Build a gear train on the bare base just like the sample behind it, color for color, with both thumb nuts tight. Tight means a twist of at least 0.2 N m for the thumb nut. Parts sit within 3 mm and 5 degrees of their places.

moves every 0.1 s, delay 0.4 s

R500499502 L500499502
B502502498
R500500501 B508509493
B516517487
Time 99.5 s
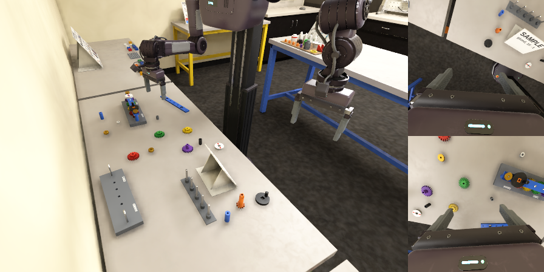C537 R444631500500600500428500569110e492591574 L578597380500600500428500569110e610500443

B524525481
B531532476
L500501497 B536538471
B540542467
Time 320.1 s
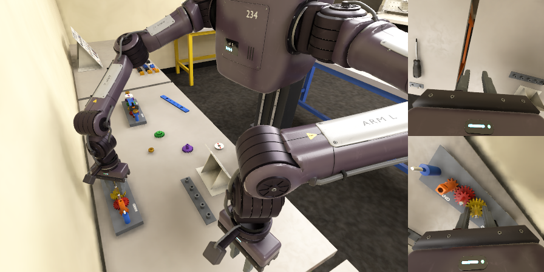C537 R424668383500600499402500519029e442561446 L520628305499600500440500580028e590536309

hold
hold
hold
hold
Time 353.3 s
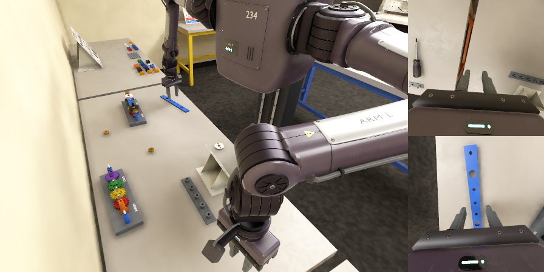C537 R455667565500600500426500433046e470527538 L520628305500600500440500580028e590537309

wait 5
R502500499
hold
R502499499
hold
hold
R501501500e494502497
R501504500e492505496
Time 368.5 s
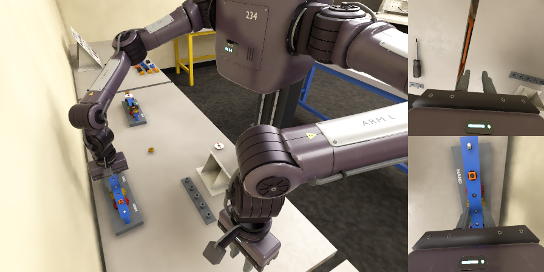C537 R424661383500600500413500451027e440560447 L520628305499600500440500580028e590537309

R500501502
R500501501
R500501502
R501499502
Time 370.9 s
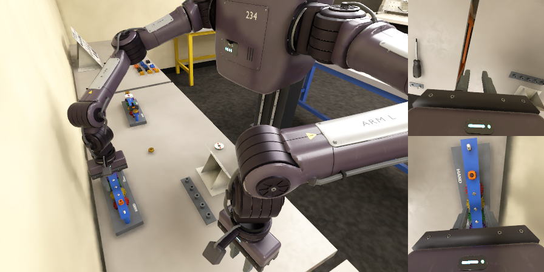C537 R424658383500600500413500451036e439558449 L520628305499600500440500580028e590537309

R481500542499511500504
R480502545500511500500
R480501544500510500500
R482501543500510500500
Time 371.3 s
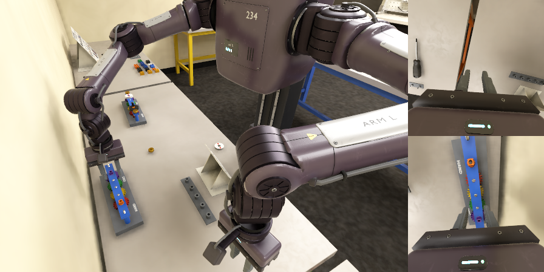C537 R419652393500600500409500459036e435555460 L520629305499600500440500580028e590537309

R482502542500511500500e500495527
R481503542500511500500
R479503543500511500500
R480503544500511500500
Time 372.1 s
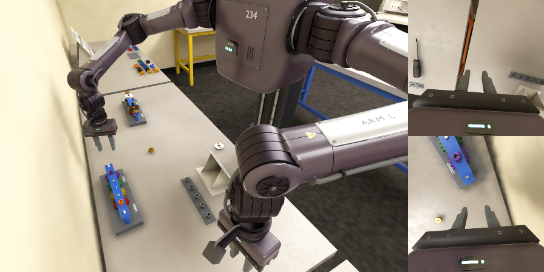C537 R401655431500600500400500491040e436553489 L520628305500600500440500580028e590536309

R481507543500502500503
R481507543500501500497
R482507543
R482508543
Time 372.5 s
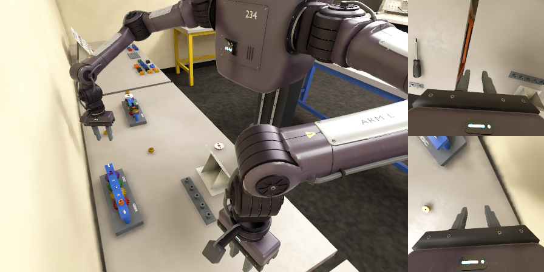C537 R393657448500600500400500502042e437552496 L520628305500600500440500580028e590536309

R482508542500500501507e499501498
R484507537
R486506531
R491510522
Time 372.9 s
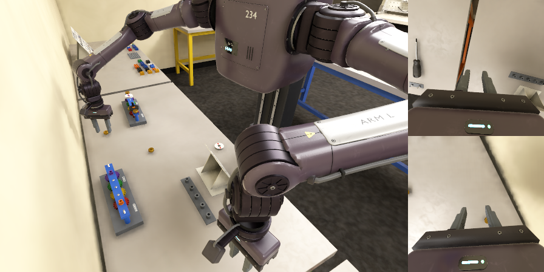C537 R383661470500600500400500503040e439553501 L520628305500600500440500580028e590536309

R495514514
R499514507
R501511502
R502506500
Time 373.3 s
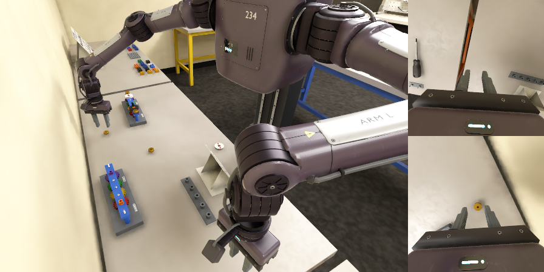C537 R377664483500600500400500503040e439553500 L520628305500600500440500580028e590537309

hold
hold
hold
hold
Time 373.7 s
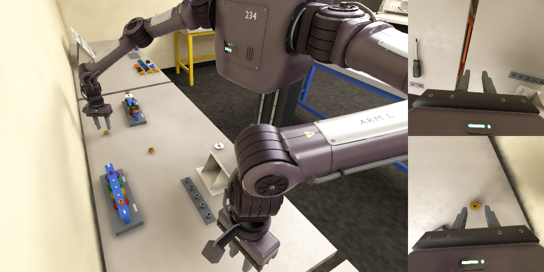C537 R376670486500600500400500503040e439558495 L520628305500600500440500580028e590537309

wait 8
R502498499
hold
hold
R502499500
hold
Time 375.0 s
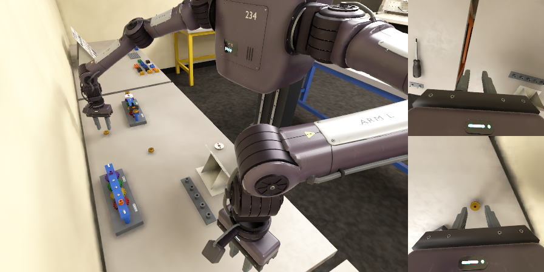C537 R376670486500600500400500503040e439558494 L520628305500600500440500580028e590537309

R502500500
R502503500
R503506500
R503509501
R503510501500500500496
R502508500
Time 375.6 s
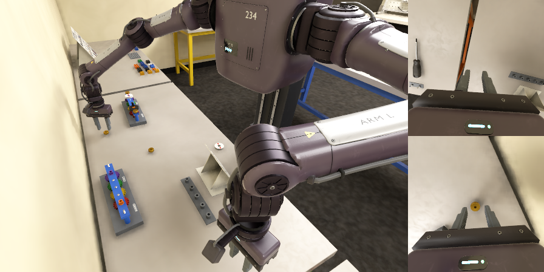C537 R376671485499600500400499503040e439558494 L520628305500600500440500580028e590537309

R502506500500500500494
R502503500500500500504
R501501500
R501500501
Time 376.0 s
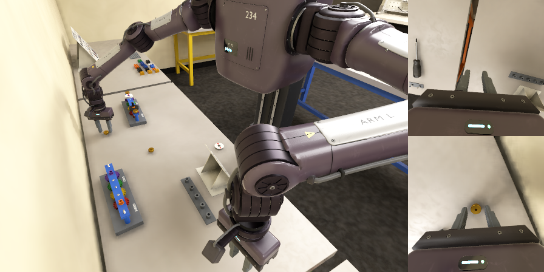C537 R377675486500600500400500503040e439562491 L520628305500600500440500580028e590537309

hold
hold
R503499500500500501466
hold
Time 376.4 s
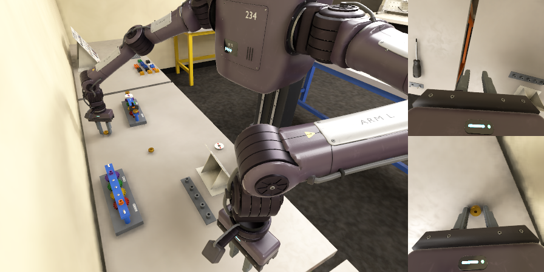C537 R377677486500600500400500503034e439564488 L520628305500600500440500580028e590537309

R502498500
hold
hold
hold
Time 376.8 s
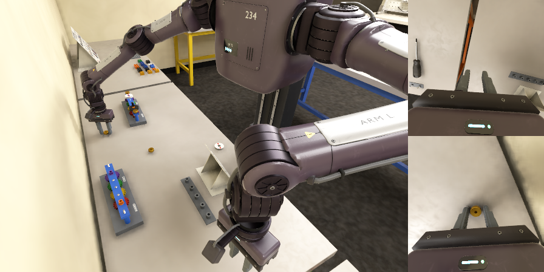C537 R377677486499600500400499503034e439564489 L520628305500600500440500580028e590537309

hold
hold
hold
hold
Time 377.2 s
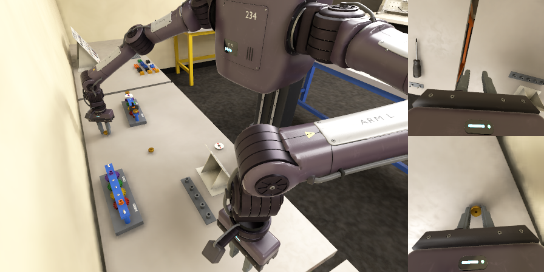C537 R377677485499600500400499503024e439564489 L520628305500600500440500580028e590537309

R502494501
R502488500
R502481500
R502476500
R502471501
R503467498
R507467488
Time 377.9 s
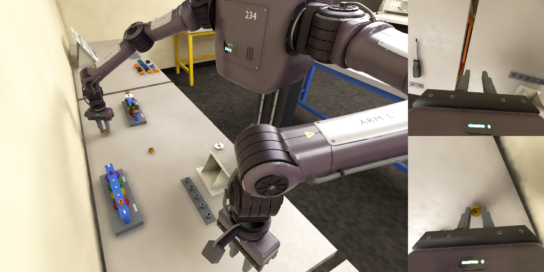C537 R377674485499600500400499503024e439562492 L520628305500600500440500580028e590537309

R512470477
R516480467500500499500
R518490460
R519494457e495498490
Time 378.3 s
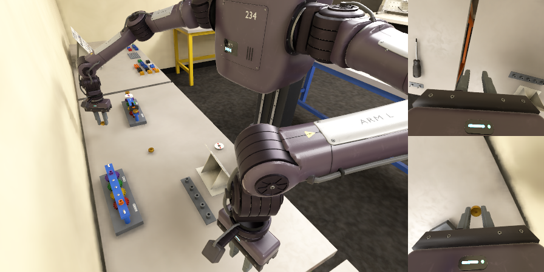C537 R377661485499600500400499503024e439553501 L520628305500600500440500580028e590537309

R520494458
R520493459
R520493458
R520493458
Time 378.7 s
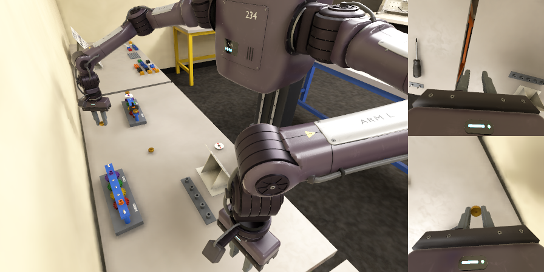C537 R385653466500600500400500503024e439549503 L520628305500600500440500580028e590537309

R520494458
R519494458
R520494458
R520495459
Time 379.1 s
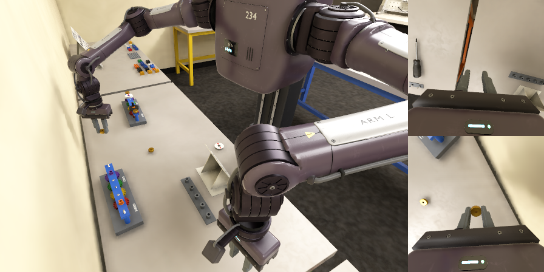C537 R392651450499600500400499503024e438549500 L520628305500600500440500580028e590537309

R519496460e495502471
R517498464
R515499468
R513501474
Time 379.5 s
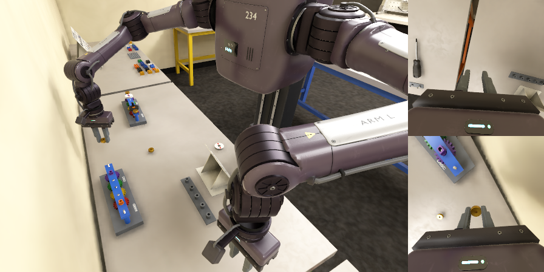C537 R401649428500600500400500503024e435552488 L520628305500600500440500580028e590537309

R510501480
R507500485
R506499490
R503499495
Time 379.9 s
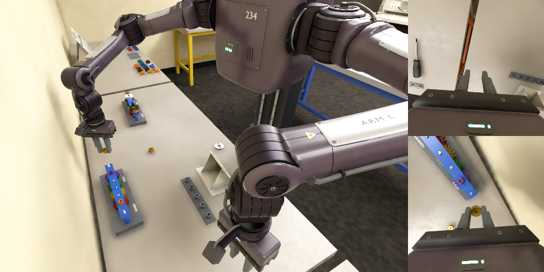C537 R408648413500600500400500503024e434553478 L520628305500600500440500580028e590537309

hold
hold
hold
hold
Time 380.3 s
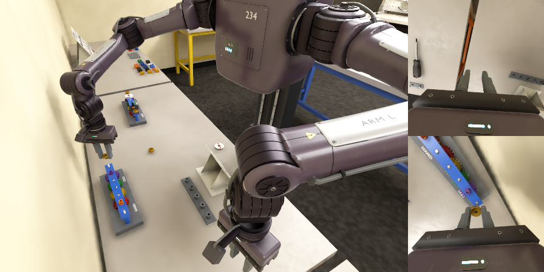C537 R410649408500600500400500503024e434554474 L520628305500600500440500580028e590537309

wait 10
R500500502
hold
hold
hold
R501500501
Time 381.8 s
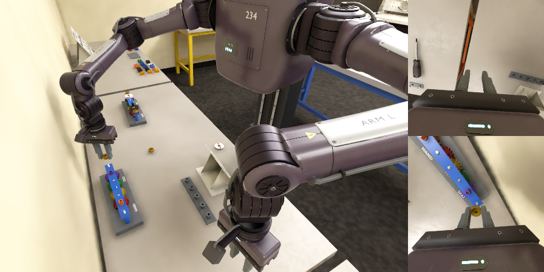C537 R410649408500600500400500503024e434554473 L520628305500600500440500580028e590537309

R501502502
R500504502
R500504502
R500504502
R500504503
R500504502
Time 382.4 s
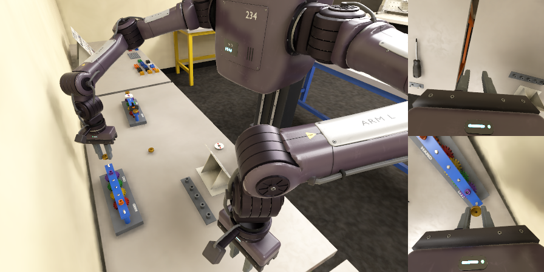C537 R409650408500600500400500503024e434555473 L520628305500600500440500580028e590537309

R500504501
R501504501
R501504501
R501505501
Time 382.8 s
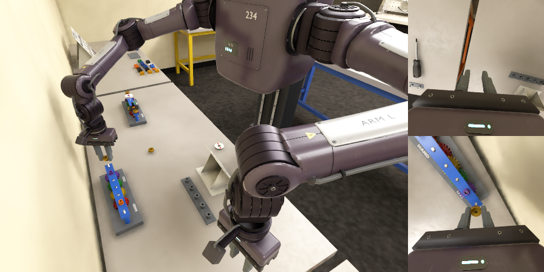C537 R409652409500600500400500503024e434556473 L520628305500600500440500580028e590537309

R501505502
R500503502
R500502501
R501502501
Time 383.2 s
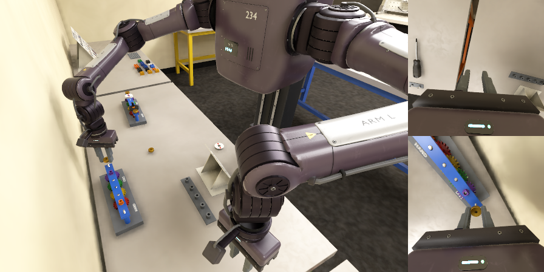C537 R409654409500600500400500503024e434556473 L520628305500600500440500580028e590537309

R501501501
R501501501
R501501501
R501499501
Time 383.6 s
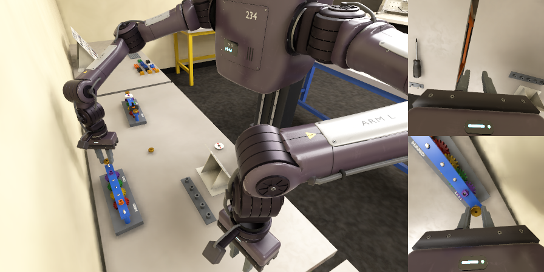C537 R409656409500600500400500503024e435557472 L520628305500600500440500580028e590537309

hold
hold
hold
hold
hold
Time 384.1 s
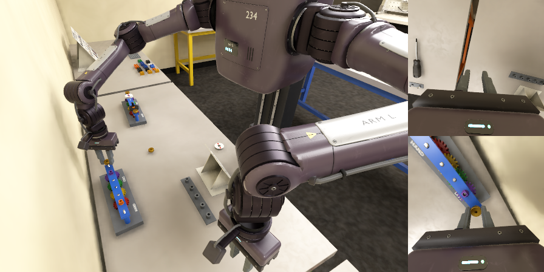C537 R409656409500600500400500503024e435557472 L520628305500600500440500580028e590537309

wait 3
R501499500
hold
R501499500
hold
hold
R501500501
R501501501
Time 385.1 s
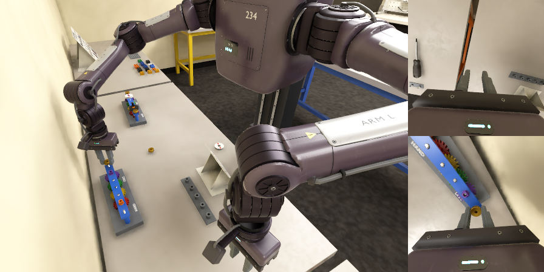C537 R409656409500600500400500503024e435557472 L520628305500600500440500580028e590537309

hold
hold
R500500501
hold
R501501501
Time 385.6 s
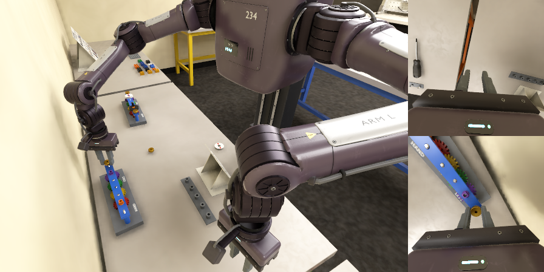C537 R409657408500600500400500503024e435558472 L520628305500600500440500580028e590537309

hold
R501500502
R501500502
R501501501
hold
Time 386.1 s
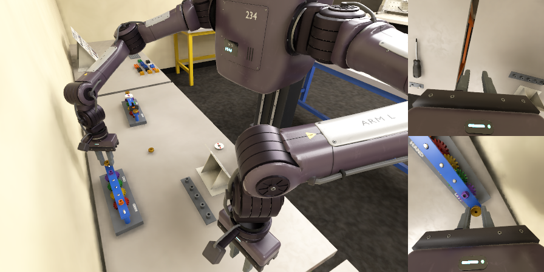C537 R409657408500600500400500503024e435558471 L520628305500600500440500580028e590537309

R500500501
R500500501
R501501501
hold
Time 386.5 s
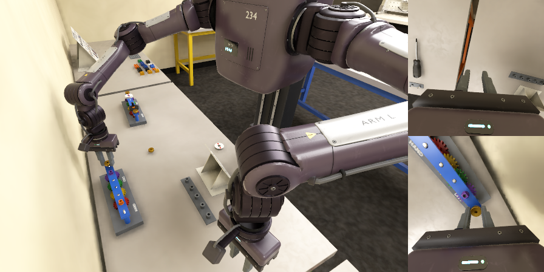C537 R409658408500600500400500503024e435558471 L520628305500600500440500580028e590537309

hold
hold
hold
hold
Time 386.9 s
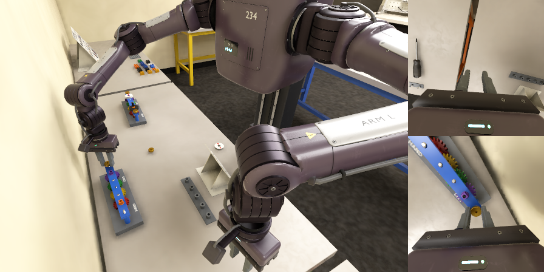C537 R409658408500600500400500503024e435558471 L520628305500600500440500580028e590537309

R501500501
hold
R501500501
R501500501
R501500501
R501499501
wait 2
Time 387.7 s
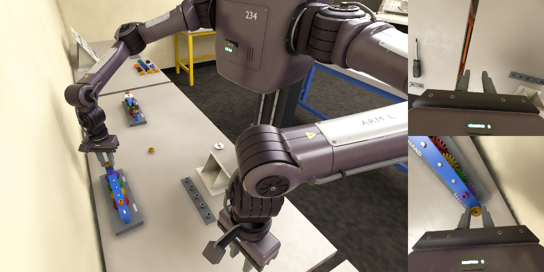C537 R409659409500600500400500503024e435559471 L520628305500600500440500580028e590537309

hold
hold
hold
R501499501500500500505
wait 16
R501499501499503500500
R501499501499509500500
R501499501500514500500
R501499501500515500500
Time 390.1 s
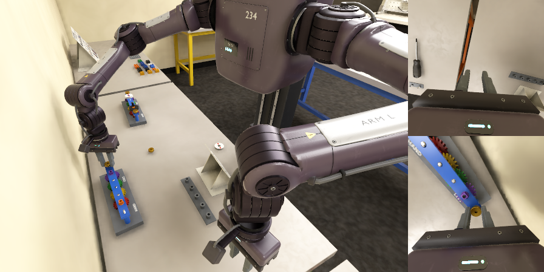C537 R409659409500600500400500503024e435559471 L520628305500600500440500580028e590537309

R501499501500515500500
R501499501500515500500
R501499501500515500500
R501499501500515500500
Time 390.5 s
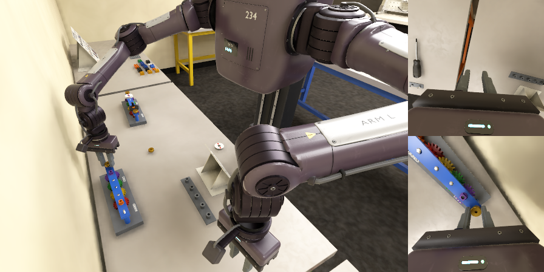C537 R409659409500600500402500518024e436560472 L520628305500600500440500580028e590537309

R501499501500515500500
R501499501500515500500
R501499501500515500500
R501499501500514500500
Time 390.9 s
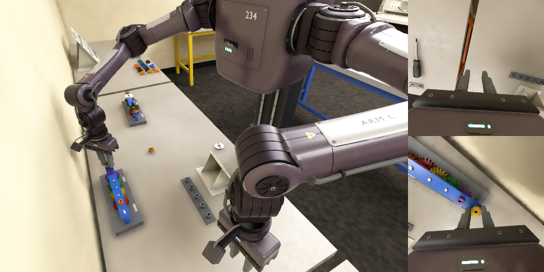C537 R409659409500600500409500541024e436561472 L520628305500600500440500580028e590537309

R501499501500514500500
R501499501500515500500
R501499501499515500500
R501499501499515500500
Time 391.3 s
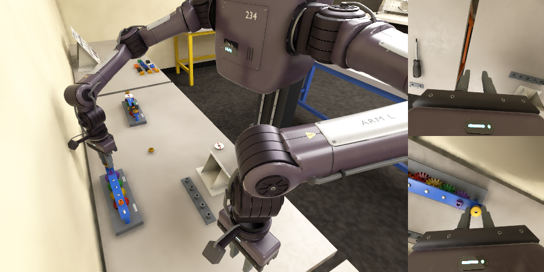C537 R409659409500600500421500561024e437563472 L520628305500600500440500580028e590537309

R501499501500515500500
R501499501500515500500
R501499501500511500500
R501499501500505500500
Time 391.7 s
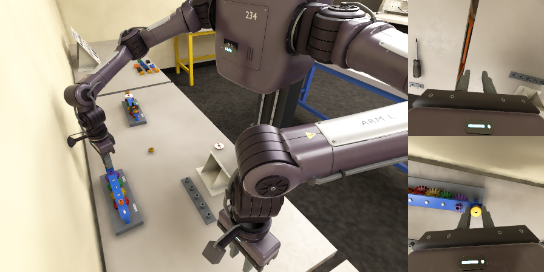C537 R409659409500600500434500575024e437564472 L520628305500600500440500580028e590537309

hold
hold
R501499501500507500500
R501499501500519500500
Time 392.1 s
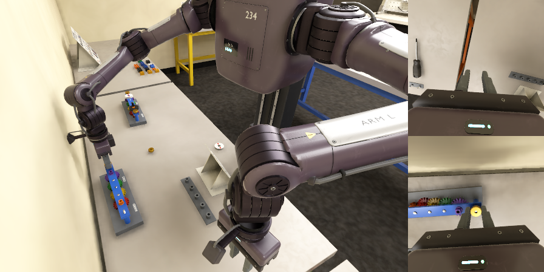C537 R409659409499600500452500588024e438565473 L520628305500600500440500580028e590537309

R501499501500527500500
R501499501500530500500
R501499501500530500500
R501499501499529500500
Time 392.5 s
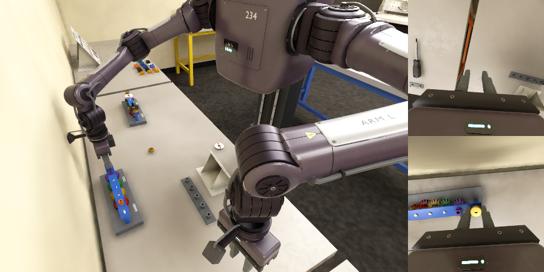C537 R409659409499600500460500592024e438566473 L520628305500600500440500580028e590537309

R501499501499523500500
R501499501500511500500
hold
hold
